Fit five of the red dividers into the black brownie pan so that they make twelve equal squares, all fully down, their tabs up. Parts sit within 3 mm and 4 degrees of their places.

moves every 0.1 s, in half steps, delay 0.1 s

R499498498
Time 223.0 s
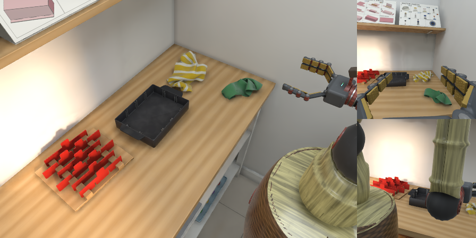C548 R596648433423507563563492577132e641540379

R499502498
R499514496e501518502
R501528496e500534500
R501542496e503546503
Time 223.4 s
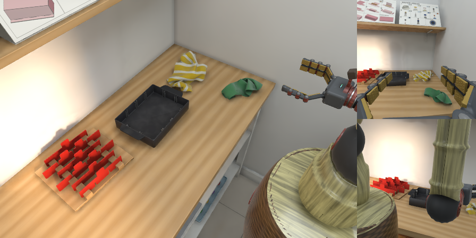C548 R596652433423507563563493577132e642544379

R499544498e504548507
R499544498e504548505
R499540498e500544500
R501540496e500544500
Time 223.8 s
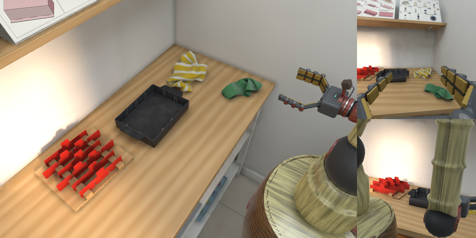C548 R596662433423507563563493577132e642554380

R499538496e500542500
R499538498e501542502
R499536498e500540500
R501528497e496534495
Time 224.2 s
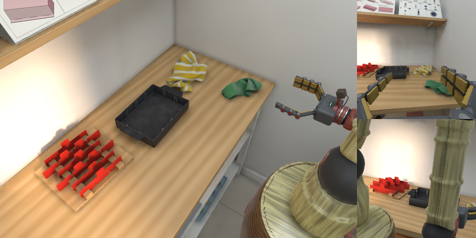C548 R596671433423507563563493577132e642563380

R501514497e493520492
hold
hold
hold
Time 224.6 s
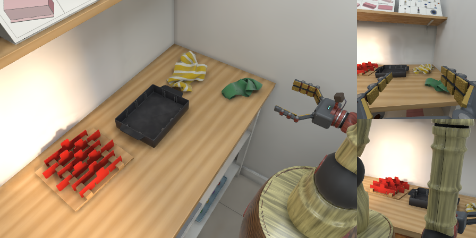C548 R596673432423507563563492577132e641565379

hold
R482500495500500500460
R458500492499498498460
R427500490501494496460
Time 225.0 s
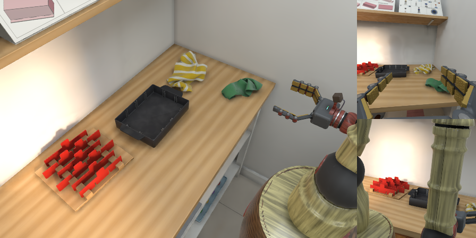C548 R593674432423507563563493578132e639565380

R406502488502490493500
R393504486501484489500
R388504485500478485460
R386504484501474483460
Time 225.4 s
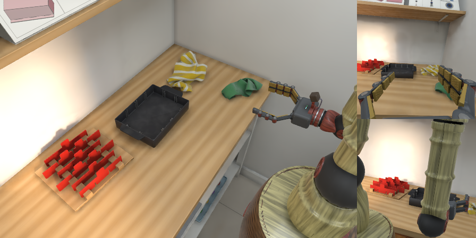C548 R571675430417513554553488584114e624562384

R386504484500472481460
R386504484500472481460
R388502483500472481460
R387502481502472480460
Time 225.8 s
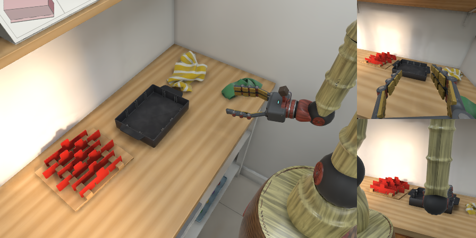C548 R546677427410525536533482593077e606557384

R387502481502472480460
R388504483500472481460
R386502486500472481461
R386502486500472481500
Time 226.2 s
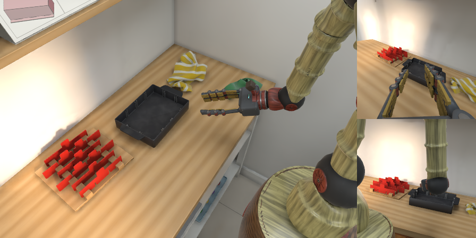C548 R522678424409538518510478597041e589552381

R388502483500472481500
R388502483502472480500
R388502483502472480500
R388502485500472481500
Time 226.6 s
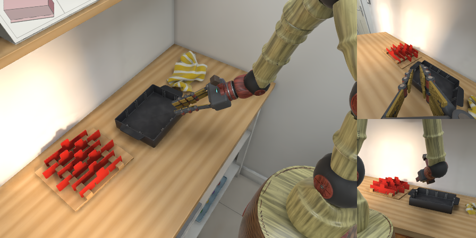C548 R497680420414551499486478596020e575551379

R387502488500472481500
R387502488502472480500
R388502485503472482500
R388502485501472483500
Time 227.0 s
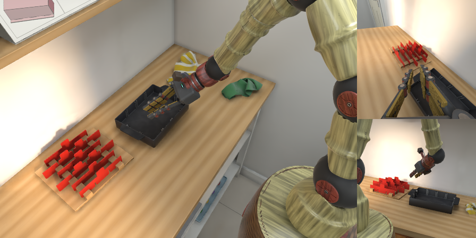C548 R473681418424562482463481591020e561553380

R388502485500472481500
R389502487500474481500
R389502487501474483500
R390502485501472483500
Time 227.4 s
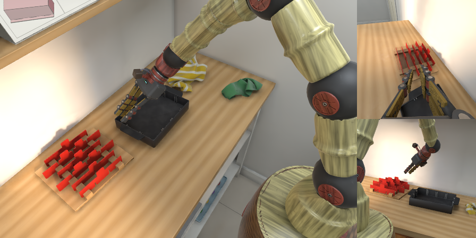C548 R449683415439572468443488581020e544560382

R390502485503472482500
R391506487501474485500
R391510487501476485500
R397518487500480487500
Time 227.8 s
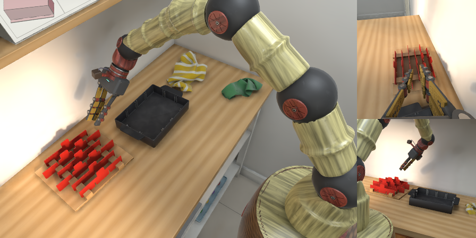C548 R425685412457580458426497568020e525575385

R403524487501486491500
R425534490501492496500
R448538494500496500500
R474534498
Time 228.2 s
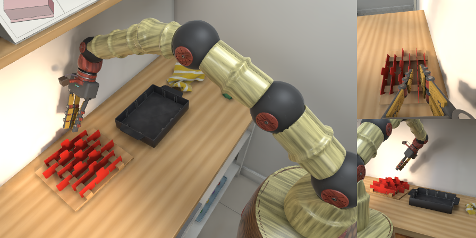C548 R406694410467583455421501561020e512595386

R492524501
R503510501
hold
hold
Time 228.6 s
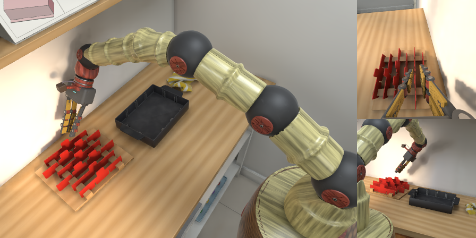C548 R406696410465582455421500561020e511598386

hold
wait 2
R504494501
R506492500
hold
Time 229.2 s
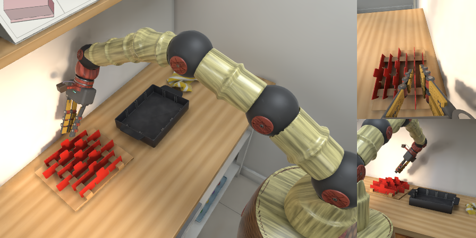C548 R406696410465582455421500561020e511597386

hold
hold
R513508500
R520520498
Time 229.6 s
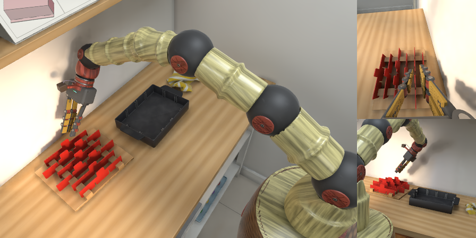C548 R406696410465582455421500561020e511597386

R520540498
R512552498
R508556499
R504546501501500502480
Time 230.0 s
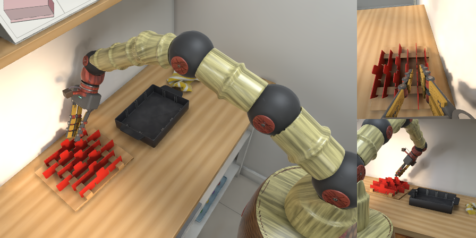C548 R409706409465582455421500561020e510601388

R504534501
R504526499
R504512499
hold
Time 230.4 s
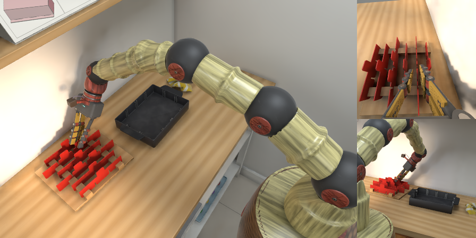C548 R409714410465582455421500561017e509605388

hold
hold
hold
hold
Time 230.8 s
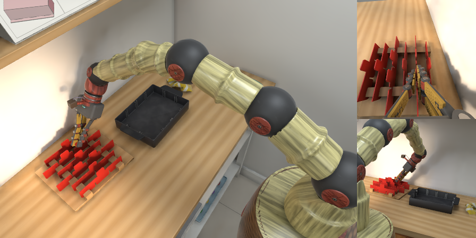C548 R409714410464582455421499561002e509604388

hold
R504476499
R504454499
R504426499
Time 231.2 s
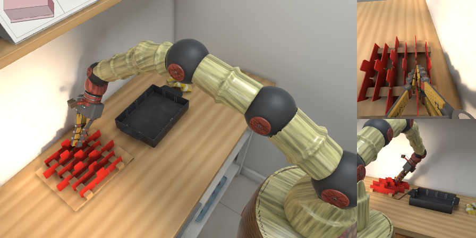C548 R409712409464582455421499562002e510602388

R504416501
R503424501
R503446501
R502472499
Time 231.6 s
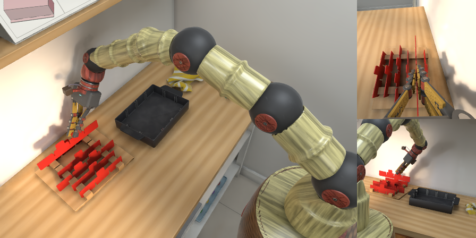C548 R409697409464582455421499562002e513594386

hold
hold
hold
R518492509
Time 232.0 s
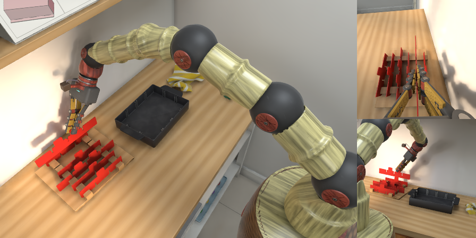C548 R409695409465582455421500561002e513593386

R534488521
R556488539498498501500
R575492552
R586494561498498501500
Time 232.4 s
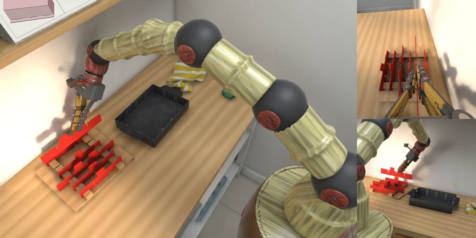C548 R417694415465582454421500561002e518590390

R592494563498496501500
R593498563498494501500
R593498563
R592496563498496501500
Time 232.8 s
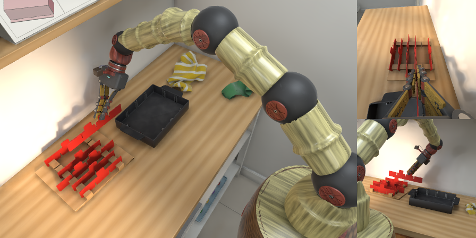C548 R436694429465581453419499559002e528586398

R592496563498494501500
R593498563
R593498563499496498500
R593496561498496501500
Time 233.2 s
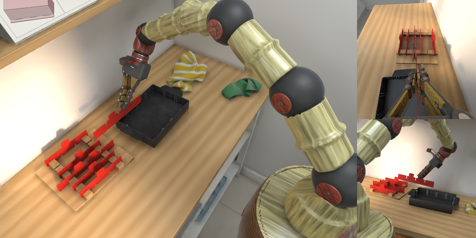C548 R455693443465580451418500557002e538586406

R591498561498494501500
R588502560
R583504555500496500500
R569512545
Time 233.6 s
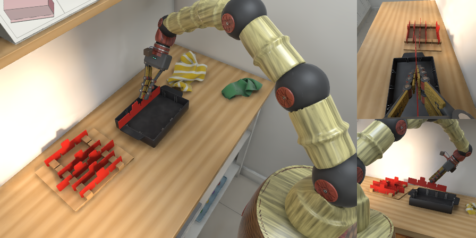C548 R474694456466579449416500554002e547589414

R553520534500498500500
R531524517
R514520506
R503512497
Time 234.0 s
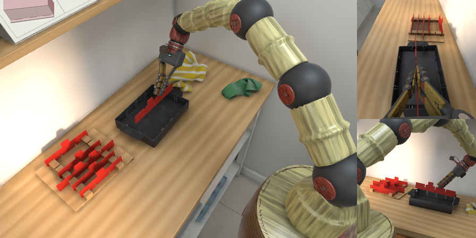C548 R484699463467578448415500553002e550593418

hold
hold
hold
hold
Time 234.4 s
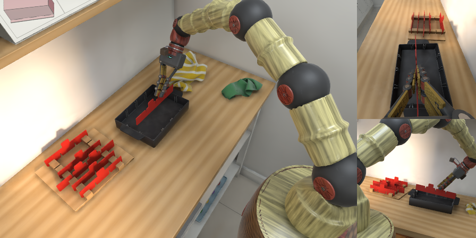C548 R484700463467579448415500553002e550593418

R501496497
R501496496
R498496494
hold
hold
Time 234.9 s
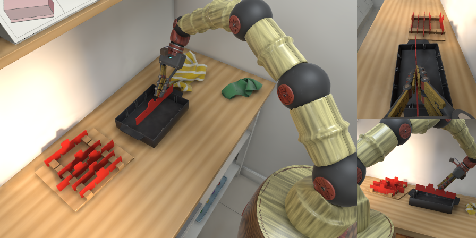C548 R484700463467579448415500553002e550593418

hold
R508496485
R515498474
R516498472
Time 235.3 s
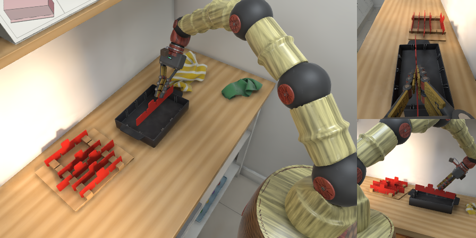C548 R485700461467579448415500553002e550591416

R514496477
hold
R503496495
hold
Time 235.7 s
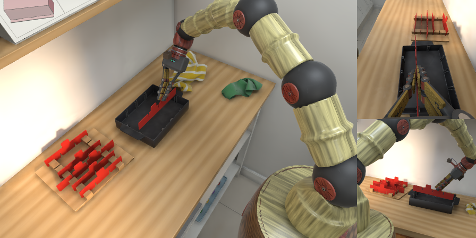C548 R487700458467579448415500553002e551588415

hold
R501502496
R501510496
R502518499
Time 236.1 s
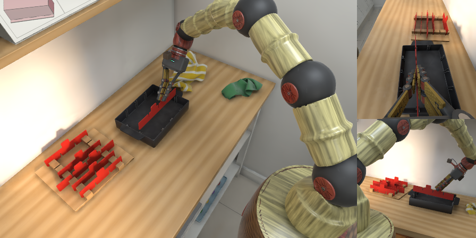C548 R487702458467579448415500553002e551589416

R504522505
R506524506
R506526505
R502528499503500497500
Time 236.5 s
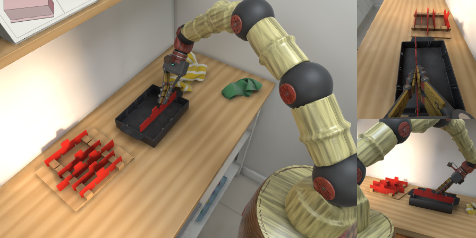C548 R488707459467578448415500553002e551594418

R498532494507500496500
R498532492507500496500
R498528492506500498500
R500516494
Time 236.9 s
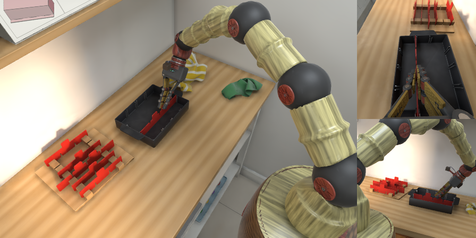C548 R487715459469581451415500553002e549596418

hold
hold
R499500496499500498514
R499500496499500498507
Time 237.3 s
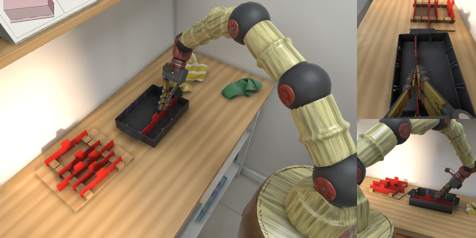C548 R487715459469582451416500553002e549596418

hold
hold
hold
hold
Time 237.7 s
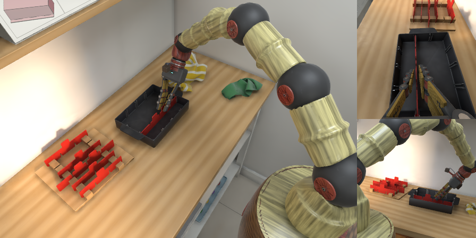C548 R487716459470582451415501553013e548596418

hold
hold
hold
hold
R501480496
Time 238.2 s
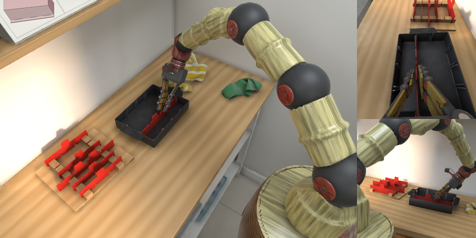C548 R487716459469582451415500553013e549596418

R501462496502500499507
R498440492
R489432487500500500500
R469440468
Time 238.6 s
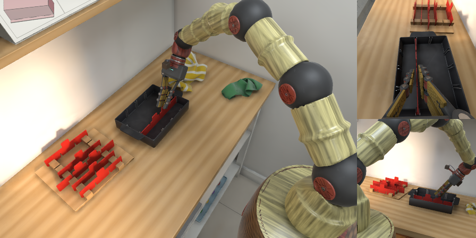C548 R487707458469582452416500554013e549589414

R448458447500502500500
R432474431500504500500
R425486423
R425494421498504501500
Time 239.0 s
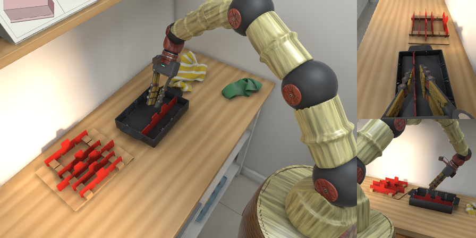C548 R475700447469582452417500555020e543582406

R425496423
R425494423501504502500
R425496421501504502500
R425494421500506500500
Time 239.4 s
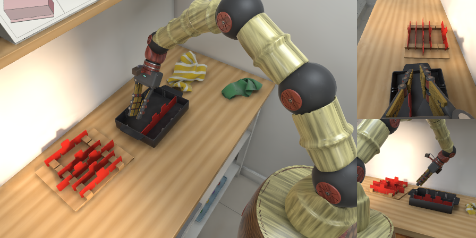C548 R458700430467582453418500557020e535580397

R425496423
R423496424501504502500
R426498425499504503500
R428496426499504503500
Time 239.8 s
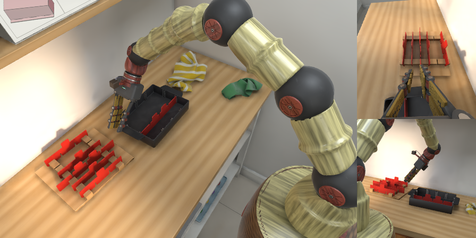C548 R442700414466582454420500560020e527579388

R432496431501504502500
R444500442
R456504455
R474510471498502501500
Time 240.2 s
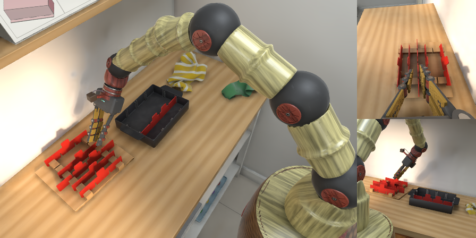C548 R428700400466582455421500561020e521581382

R486510483
R496504495
R502498499
R504496501501500502500
